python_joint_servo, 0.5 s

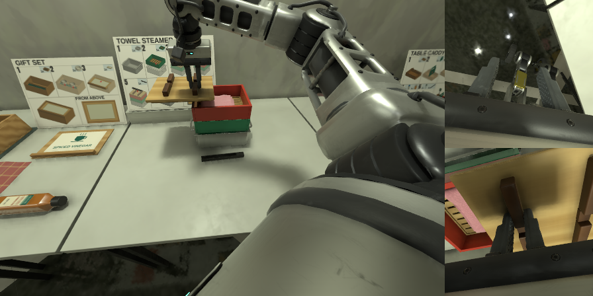R joints 105 47 -91 82 -93 97 69, 539 -301 251, 18 -12 -98, 57 82 1, 16. L joints 105 70 -84 126 -73 103 -108, 330 265 232, 0 0 -100, 23 -97 0, 55. Torso joints 432. Base. Head -40 46. Camera 102 -52 456, 53 -45 -72, -64 -77 0
right.servo_j([1.840, 0.814, -1.585, 1.425, -1.620, 1.694, 1.200])
right.gripper.move(0.016)
left.servo_j([1.840, 1.214, -1.467, 2.197, -1.279, 1.797, -1.891])
left.gripper.move(0.055)
torso.move(0.432)
base.move(0.000, 0.000, 0.000)
head.move(-0.699, 0.801)

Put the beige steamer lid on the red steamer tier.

right.servo_j([1.848, 0.991, -1.573, 1.526, -1.629, 1.707, 1.123])
right.gripper.move(0.000)
left.servo_j([1.840, 1.215, -1.467, 2.198, -1.280, 1.797, -1.891])
